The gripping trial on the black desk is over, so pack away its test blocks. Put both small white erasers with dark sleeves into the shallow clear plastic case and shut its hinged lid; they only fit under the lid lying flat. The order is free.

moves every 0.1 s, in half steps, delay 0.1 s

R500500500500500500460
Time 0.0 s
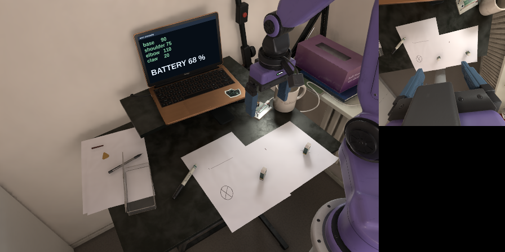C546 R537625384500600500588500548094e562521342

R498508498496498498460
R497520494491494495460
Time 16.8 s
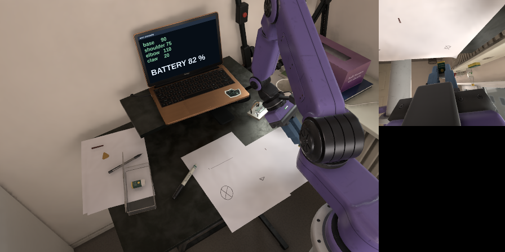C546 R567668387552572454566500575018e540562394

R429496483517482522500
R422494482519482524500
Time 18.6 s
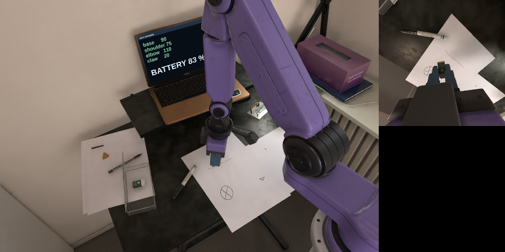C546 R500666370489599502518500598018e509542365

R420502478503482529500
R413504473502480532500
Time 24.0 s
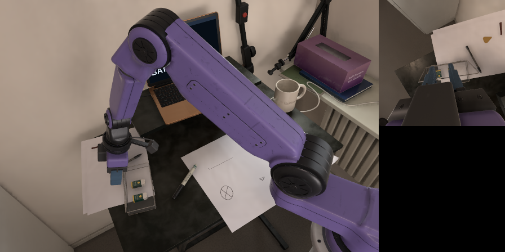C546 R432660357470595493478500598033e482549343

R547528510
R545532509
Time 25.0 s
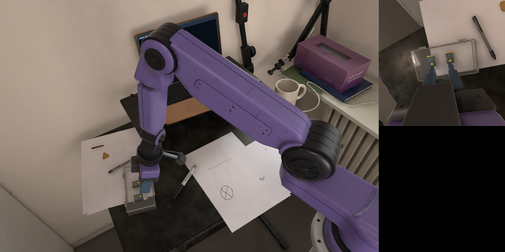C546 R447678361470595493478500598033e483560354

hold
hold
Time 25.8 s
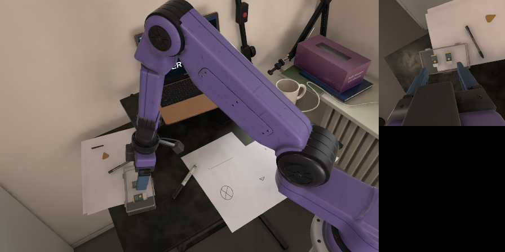C546 R447660361469595493478500598073e489546349

R500438500
R500460498500500498500
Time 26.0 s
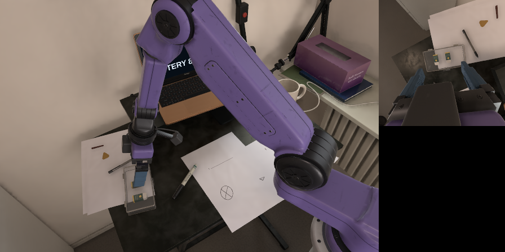C546 R446654361469595493478500597094e491543347

R502482500
R500496500
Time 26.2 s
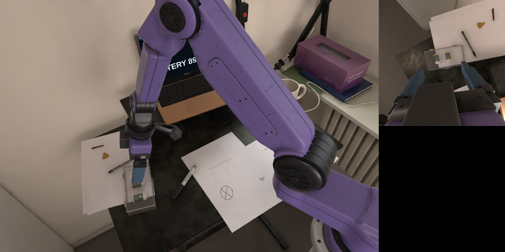C546 R447651360470595493478500597094e494540345

hold
hold
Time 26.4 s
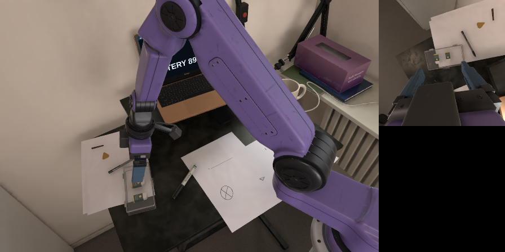C546 R447651361470595493478500598094e494539345

hold
hold
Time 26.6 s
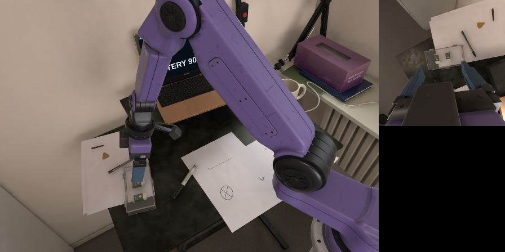C546 R447651360470595493478500598094e494539345

hold
hold
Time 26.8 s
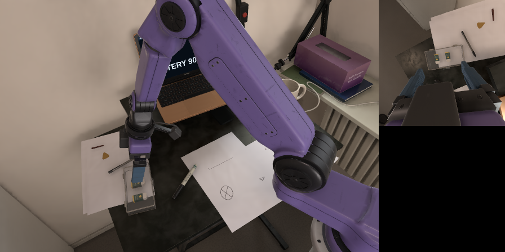C546 R447651360470595493478500598094e494539345

hold
hold
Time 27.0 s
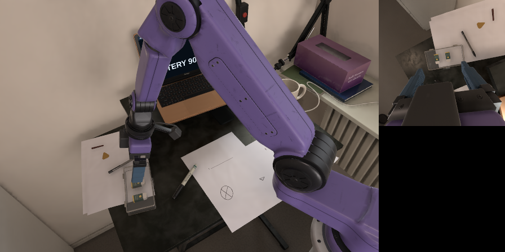C546 R447651361470595493478500598094e494539345

hold
hold
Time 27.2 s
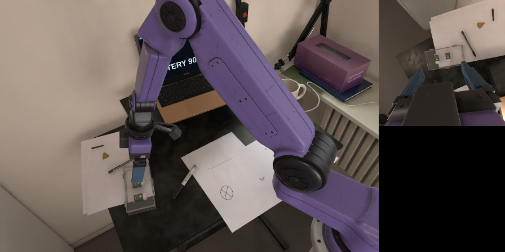C546 R447651361470595493478500598094e494539345

hold
hold
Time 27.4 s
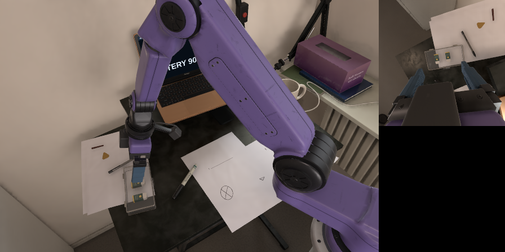C546 R447651361470595493478500598094e494539345

hold
hold
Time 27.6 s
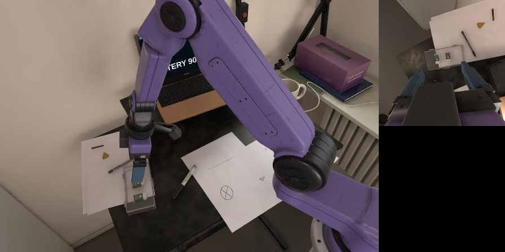C546 R447651361470595493478500598094e494539345

done
